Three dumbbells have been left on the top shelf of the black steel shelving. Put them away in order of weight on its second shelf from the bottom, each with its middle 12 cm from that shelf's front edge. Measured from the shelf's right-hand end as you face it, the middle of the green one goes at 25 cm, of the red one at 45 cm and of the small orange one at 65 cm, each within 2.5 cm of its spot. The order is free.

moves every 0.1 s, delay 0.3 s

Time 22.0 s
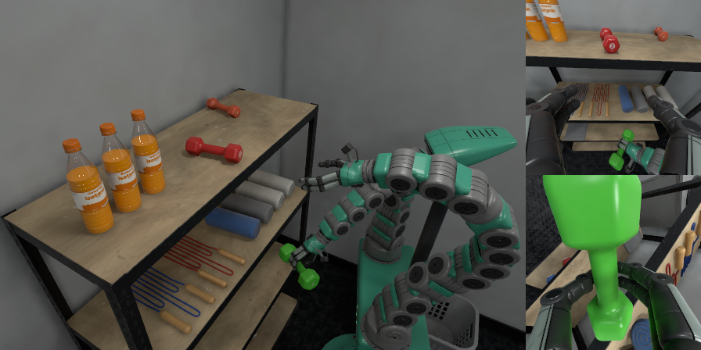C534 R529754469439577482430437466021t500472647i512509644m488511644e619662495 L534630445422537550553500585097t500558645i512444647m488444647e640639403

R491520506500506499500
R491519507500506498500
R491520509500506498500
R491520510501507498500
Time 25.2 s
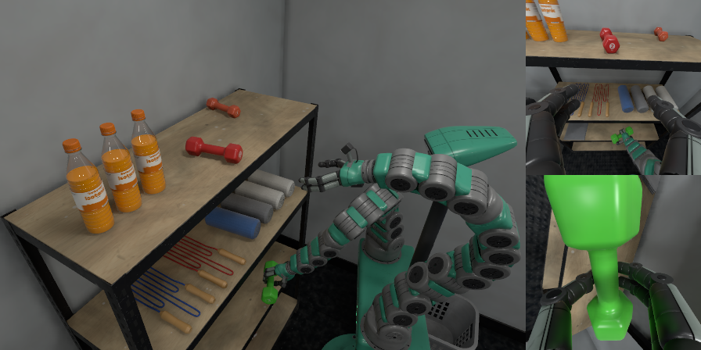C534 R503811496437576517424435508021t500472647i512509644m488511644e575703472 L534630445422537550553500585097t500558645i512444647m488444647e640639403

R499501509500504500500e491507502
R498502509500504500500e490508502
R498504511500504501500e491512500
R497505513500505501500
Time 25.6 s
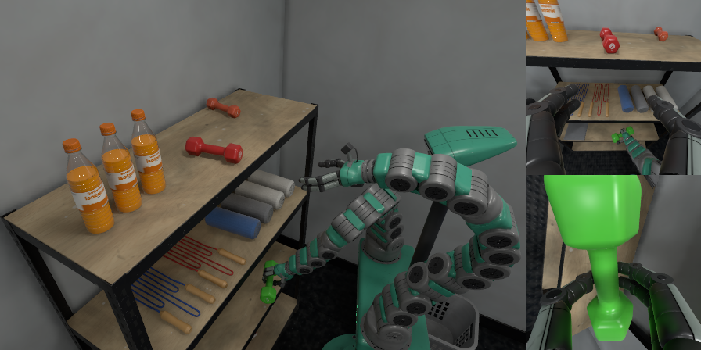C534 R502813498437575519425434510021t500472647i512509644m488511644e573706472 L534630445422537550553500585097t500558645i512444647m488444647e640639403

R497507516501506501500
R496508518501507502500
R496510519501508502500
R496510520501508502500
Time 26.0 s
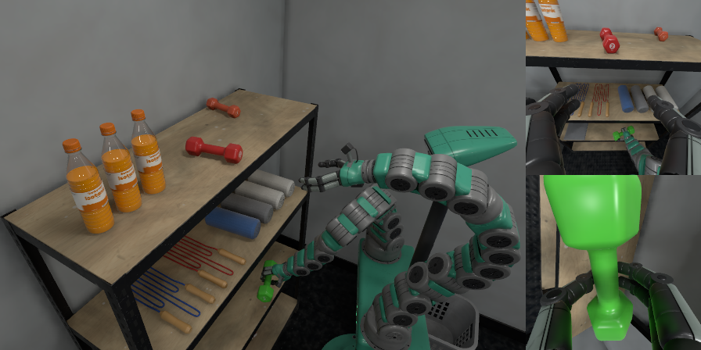C534 R500818503436573524427433514021t500472647i512509644m488511644e568711472 L534630445422537550553500585097t500558645i512444647m488444647e640639403

R497512521501509503500
R498511522501509503500e486523502
R498511522501509503500e485520504
R500511523501510502500e486521504
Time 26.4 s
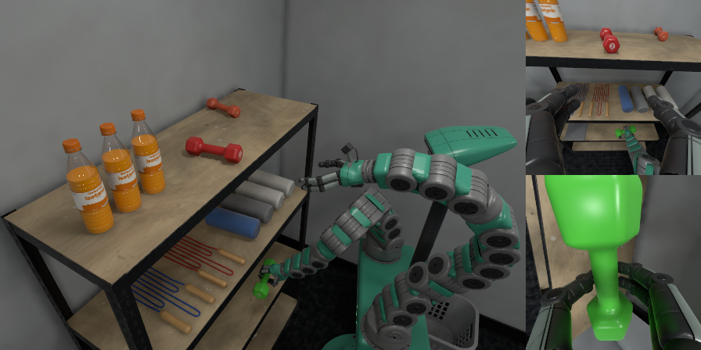C534 R498825512437570532432430521021t500472647i512509644m488511644e564722470 L534630445422537550553500585097t500558645i512444647m488444647e640639403

R500510523501510503500e486519506
R500508522501509503500
R502509520501509502500
R502508520501510502500
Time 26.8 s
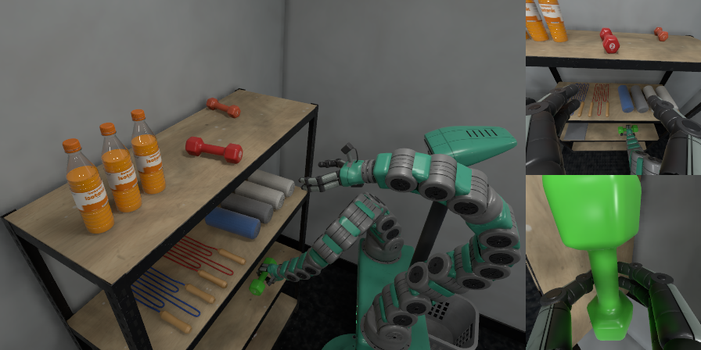C534 R495834524439566544440425529021t500472647i512509644m488511644e557733470 L534630445421537550553500585097t500558645i512444647m488444647e640639403

R502506521501510502500
R504507521501509502500
R505506520502509502500
R506505519502509501500
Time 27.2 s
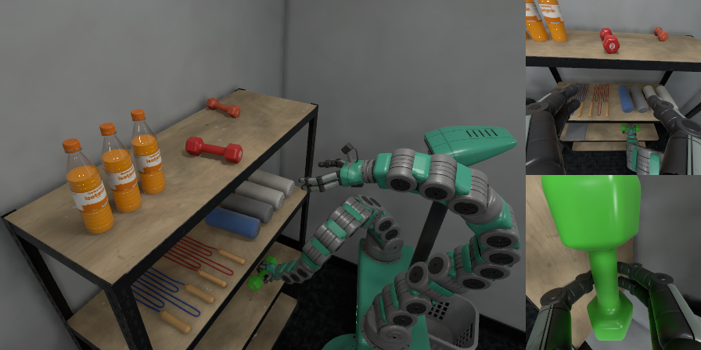C534 R495841534443561555449421535021t500472647i512509644m488511644e549740475 L534630445422537550553500585097t500558645i512444647m488444647e640639403

R506503518501509501500
R506503517501509500500
R506503516501508500500
R506502516501507501500
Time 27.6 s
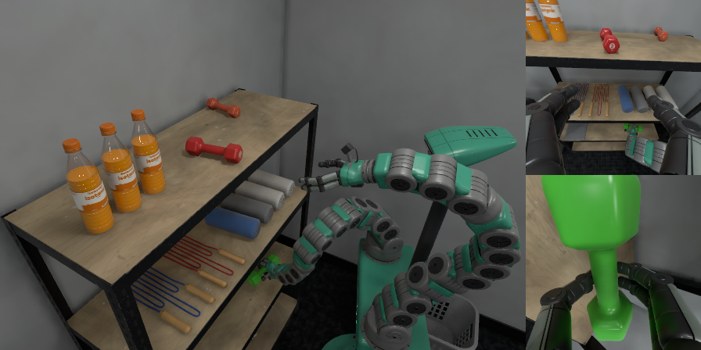C534 R496845543449558564457419539021t500472647i512509644m488510644e540746481 L534630445422537550553500585097t500558645i512444647m488444647e640639403

R507501514501507500500
R507502512501507500500
R505505509501505500500
R503507507500503500500
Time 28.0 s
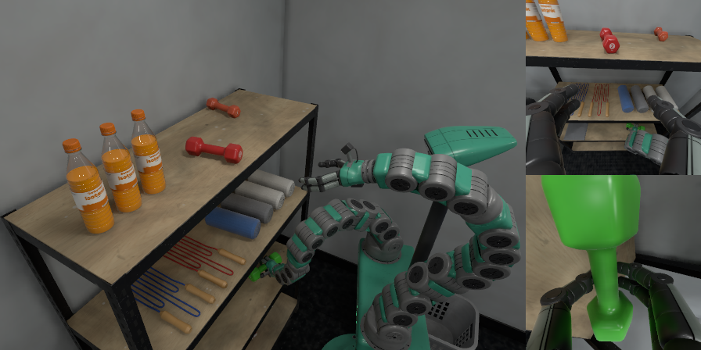C534 R498850553457554572464416542021t500472647i512509644m488510644e534751488 L534630445422537550553500585097t500558645i512444647m488444647e640639403

R502509503500502500500
R501508499
R501507497
R502506498
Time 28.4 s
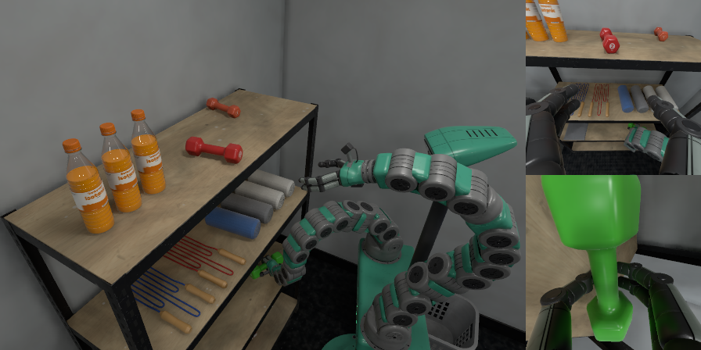C534 R500854558463552577468415542021t500472647i512509644m488510644e531756492 L534630445422537550553500585097t500558645i512444647m488444647e640639403

R502505499
R501504498
R501502498
R501500498
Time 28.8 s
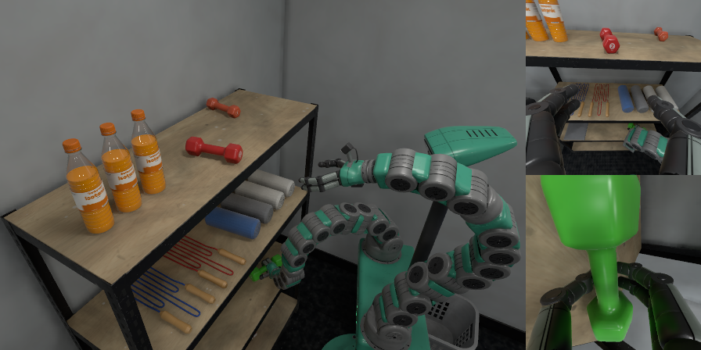C534 R500860558464551578469415542021t500472647i512509644m488510644e529762492 L534630445422537550553500585097t500558645i512444647m488444647e640639403

hold
hold
R500502500499500500500t500529489i500490496m500490496
Rt500510498i500497499m500496499
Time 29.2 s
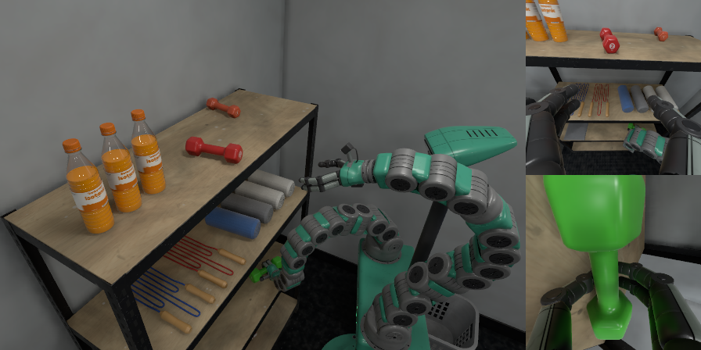C534 R501863558464552577469415542020t500473647i512510644m488511644e529765492 L534630445422537550553500585097t500558645i512444647m488444647e640639403

Rt500497501i500499500m500499500
Ri500500499m500500499
R500500500t500496500i500501499m500501499
Rt500497499i500502499m500502499
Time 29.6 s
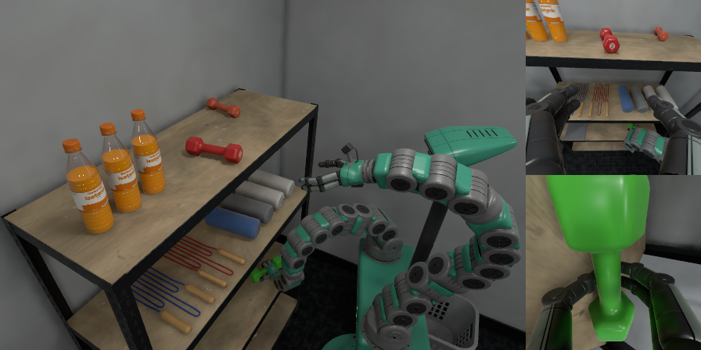C534 R501864558463552577469415543020t500475646i512511645m488513645e529766492 L534630445422537550553500585097t500558645i512444647m488444647e640639403

Rt500495499i500508501m500508501
Rt500493499i500515502m500513502
Rt500493499i500514502m500512502
Rt500493499i500511501m500509501
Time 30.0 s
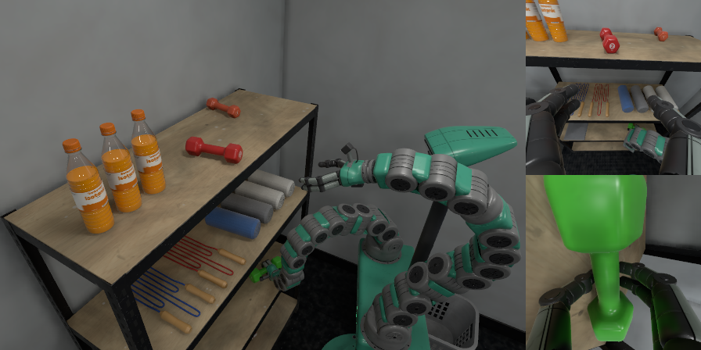C534 R500864558464552577469415543025t500471647i512512644m488514644e529765492 L534630445422537550553500585097t500558645i512444647m488444647e640639403

Rt500493500i500506501m500505501
hold
R500501500t500493501
R500500501
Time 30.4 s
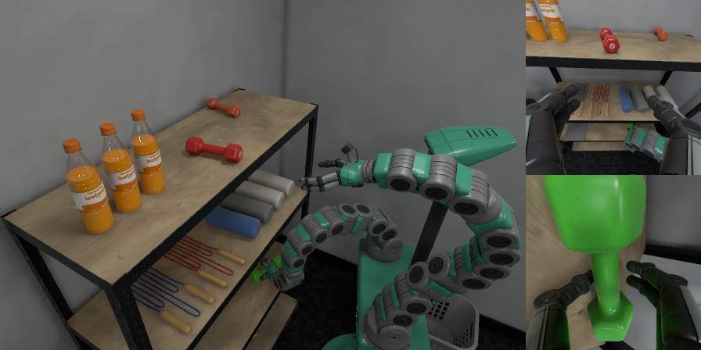C534 R500864558464552577469415543041t500468644i512527646m488527646e529765492 L534630445422537550553500585097t500558645i512444647m488444647e640639403

R500499501t500493501
R500499501
R500499500t500495501
R502496495
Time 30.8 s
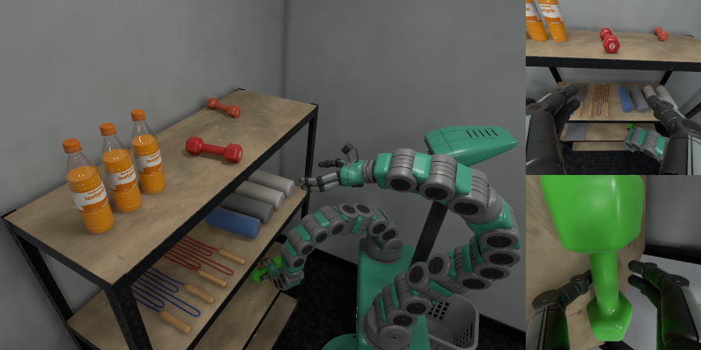C534 R500863559464552577469415543045t500467645i512529646m488528646e529765493 L534630445422537550553500585097t500558645i512444647m488444647e640639403

R505493490t500497501
R508490485t500502500
R509487481t500499500i500507500m500507500
R510486480t500500499m500508500
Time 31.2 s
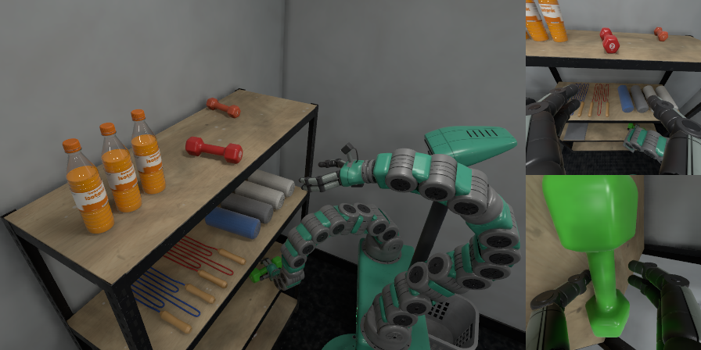C534 R501861557464553577469415543050t500462646i512529646m488528646e529763492 L534630445422537550553500585097t500558645i512444647m488444647e640639403

R509486480t500501500m500507500
R508487481t500501500e512487480
R506489484
R504494491
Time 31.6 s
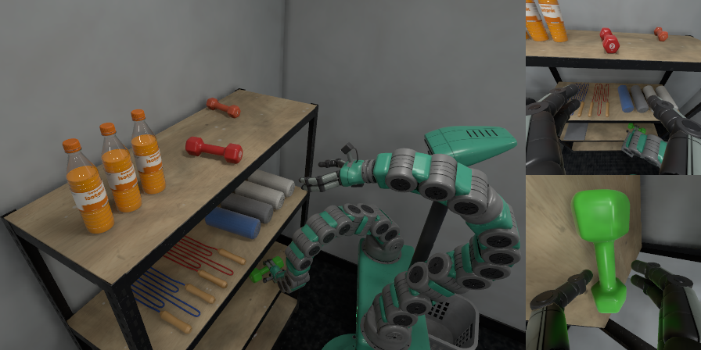C534 R504857550463553577469415543054t500462646i512533647m488533647e533758484 L534630445422537550553500585097t500558645i512444647m488444647e640639403

hold
R500501500
hold
R500499499499500500500 L499500501t500497500i500502500m500503500
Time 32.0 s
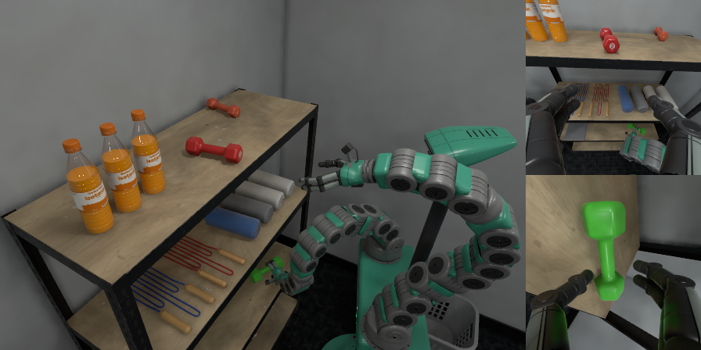C534 R507852544463552577469415543056t500463646i512535646m488536646e538753478 L534630445422537550553500585097t500558645i512444647m488444647e640639403

R500495495496501502500 L494501504498500499500t500495500i500505500m500505500
R499490491492502504500 L487501508497499497500
R499485488489502504500 L482502512496498496500i500505500m500504500
R499482485487503505500 L479503515496497496500t500498500
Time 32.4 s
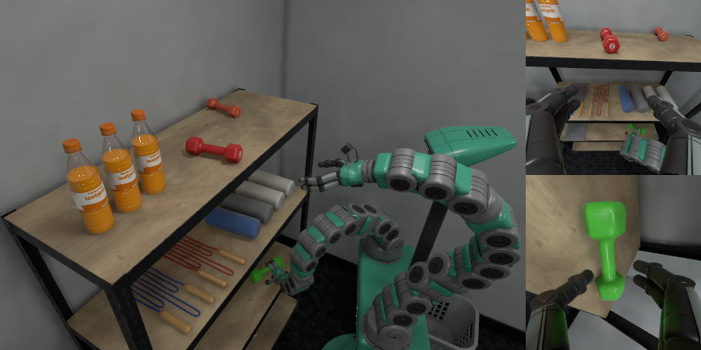C534 R507852543463553576469416544056t500463646i512535646m488536646e538753478 L533630445422538549553500585095t500557645i512444647m488445647e640639403

R500480483485504506500 L477501517496496496500t500500501i500500499m500501500
R499477481483504506500 L475500517496496497500t500496501i500504500m500505500
R500474478482503505500 L472502519497496498500t500499500i500501500m500501500
R502471477482503505500e523455504 L472500520499495499500t500496500i500504500m500503500
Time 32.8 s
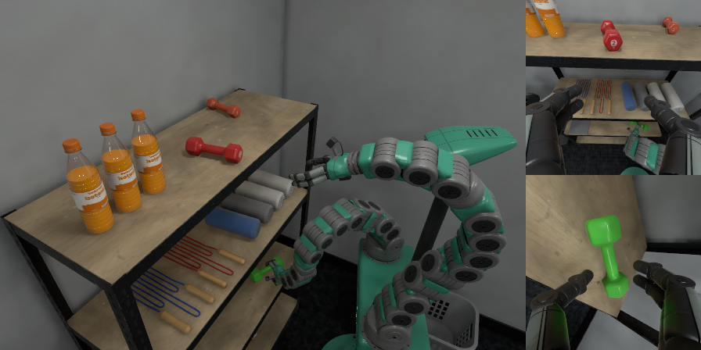C534 R507846538462562569476421557056t500463646i512535646m488536646e541742478 L526631450423544545551502586087t500553645i512449647m488449647e633635410

R503467475482501503500e527453505 L473498519501495501500t500500499i500499500m500498500
R502463472481499502500e530451507 L474497517503496504500
R505461470482495500500e528448517 L477497516505497505500t500501500
R508460469485490497500e524446527 L479496515506497506500m500499500
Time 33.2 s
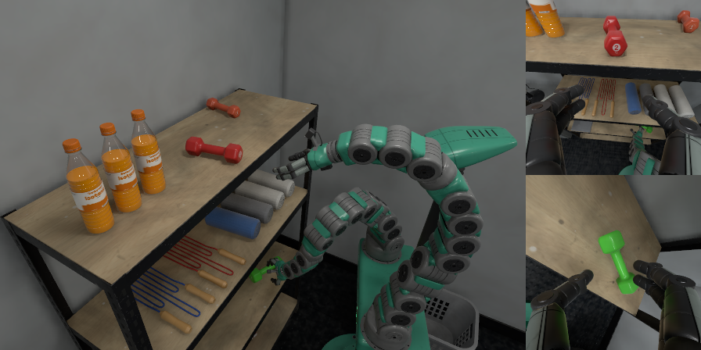C534 R508834527458575551486439578056t500463646i512536646m488536646e550724479 L513631459422550537544504590081t500550646i512452646m488452647e621631422

R509462468488487497500e526453523 L481497513506497507500
R508465470492484497500e527462516 L482497512505497507500
R508469474495482496500e525469513 L483498511503497506500
R507469476496481498500e523472512 L485499510503497507500
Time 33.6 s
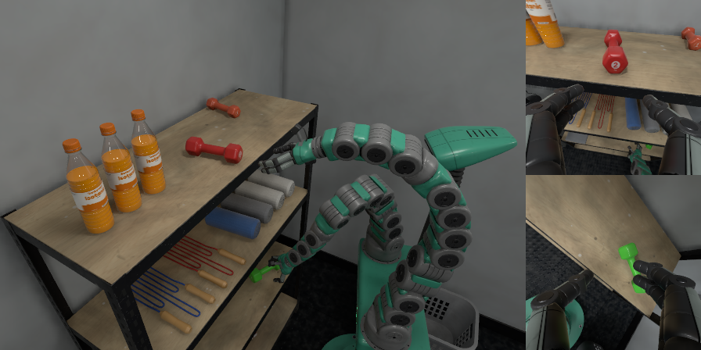C534 R510816513454585526477460589056t500463646i512536646m488536646e563701485 L502630466417542536540501592083t500551645i512450646m488450647e615631429

R507472477498481498500 L487500509502498506500
R507470477499479499500 L490499508501498505500
R507472479500480500500 L494499505501499504500
R506473481501481501500e518480512
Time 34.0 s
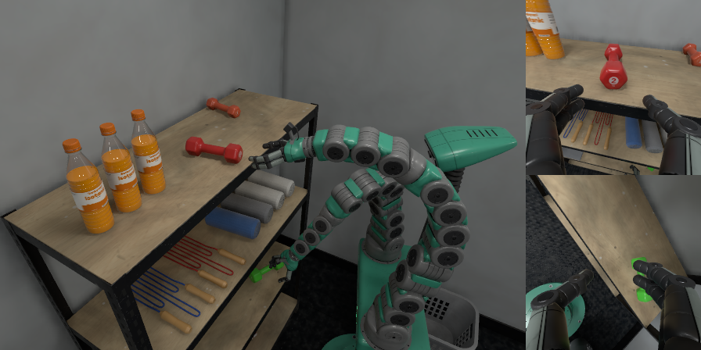C534 R513803501452587508454467582056t500463646i512536646m488536646e574687491 L495629471412533534536499593084t500551646i512450646m488450647e613632434

R505473482502481502500e519482510
R505472482502481503500e517483512
R505471483502482503500e518482514
R506470483502482504500e518483514 L500500500
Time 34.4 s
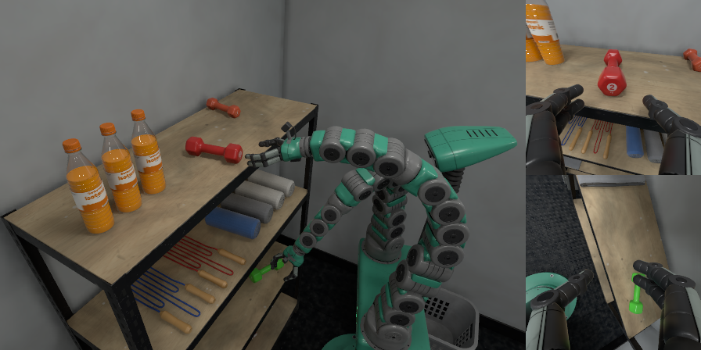C534 R516791491451587495432465564056t500463646i512536646m488536646e583677496 L493628473410529533535500594084t500551646i512450646m488450647e612633436

R506469484502482505500e520483515
R506465484502482507500e522483516
R507460484501483508500
R509457485500484508500
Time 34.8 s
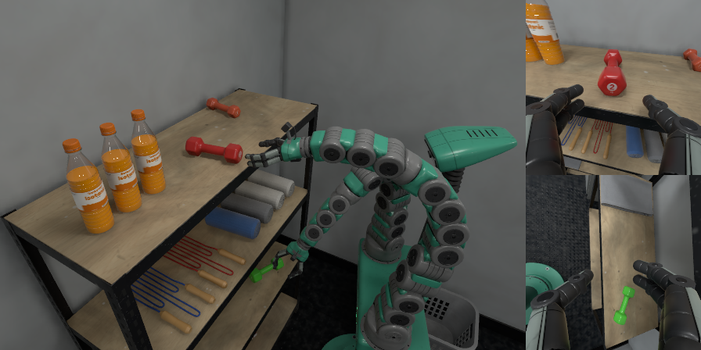C534 R519778483449584484419458542056t500463646i512536646m488536646e591670501 L493628473410529533535500594084t500551646i512450646m488450647e612633436

R510452487500486508500
R511450488499488508500
R512448491497490508500
R512447494496492507500
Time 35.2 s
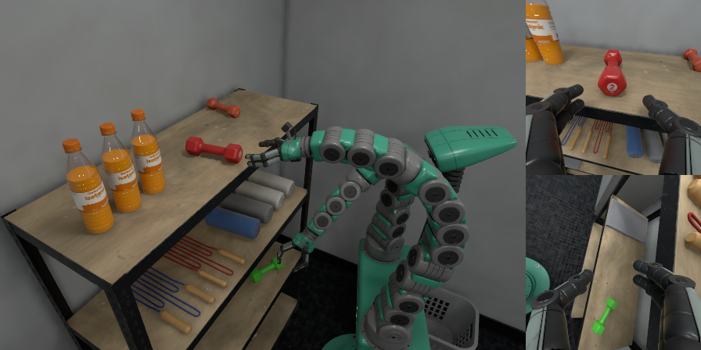C534 R522759476444578472417448520056t500463646i512536646m488536646e603662509 L493628473410529533535500594084t500551646i512450646m488450647e612633436

R512448496496493506500
R511447498497493506500
R511447501498493507500
R510447503500492507500e528488512
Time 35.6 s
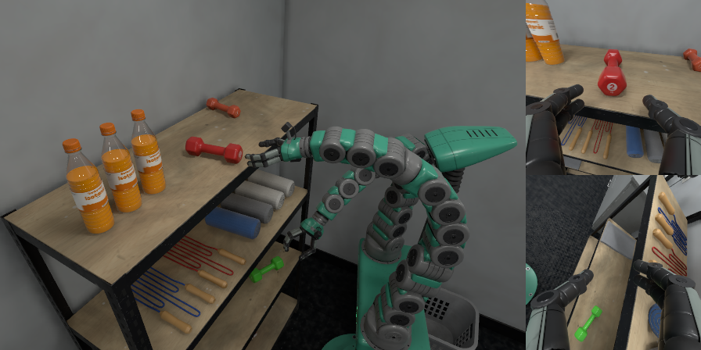C534 R527739473440571463421440511056t500463646i512536646m488536646e618654517 L493628473410529533535500594084t500551646i512450646m488450647e612633435

R508446504503490508500
R505446506505489509500
R504447508506489509500
R502446510508489510500
